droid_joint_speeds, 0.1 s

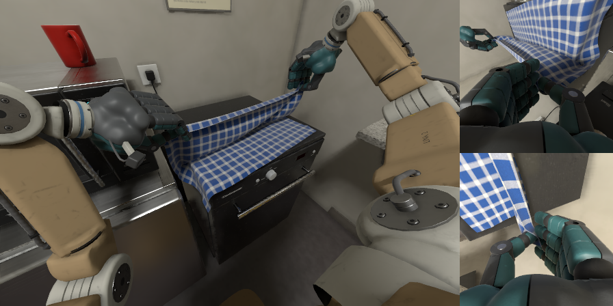R joints 44 85 69 71 -92 -1, 587 -699 181, 50 -15 -85, 84 -13 52, 0, tips 0 -12 180, 43 7 184, 14 7 184, -14 7 184, -43 7 184. L joints 53 -10 121 40 -110 -32, 518 -112 174, 34 -80 -50, 12 56 -82, 0, tips 0 16 180, 43 -4 183, 14 -4 183, -14 -4 183, -43 -4 183. Torso joints 332. Head -31 39. Camera 127 -50 389, 66 -40 -64, -52 -85 0

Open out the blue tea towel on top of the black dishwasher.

[0.00, 0.00, 0.00, 0.00, 0.00, 0.00, 1.00, 0.000, 0.000, 0.000, 0.000, 0.000, 0.000, 0.000, 0.000, 0.000, 0.000, 0.000, 0.000, 0.000, 0.000, 0.000, 0.00, 0.00, 0.00, 0.00, 0.00, 0.00, 1.00, 0.000, 0.000, 0.000, 0.000, 0.000, 0.000, 0.000, 0.000, 0.000, 0.000, 0.000, 0.000, 0.000, 0.000, 0.000, 0.000, 0.00, 0.00]
